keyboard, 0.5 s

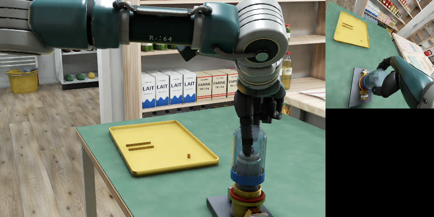R 147 245 622, 3 100 1, 28 -1 96, 49, tips 14 11 124, 24 75 125, 6 76 125, -10 43 56, -22 42 51. Base. Camera 411, 0 29 96, 100 0 0

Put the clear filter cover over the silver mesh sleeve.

> f7 x15
